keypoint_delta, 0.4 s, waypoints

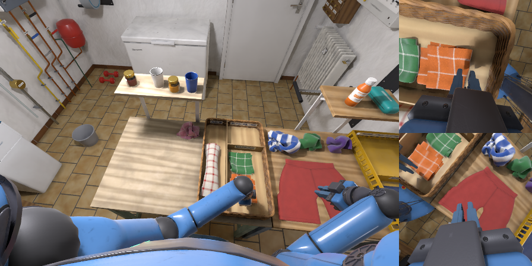R 475 683 210, -11 91 41, 72 -21 66, 12. L 221 853 231, 27 96 6, -10 9 -99, 17. Base. Head 6 54. Camera 917, 0 81 58, 100 0 0

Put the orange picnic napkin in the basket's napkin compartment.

R500500500 L499480499499501501499500501 B500500500
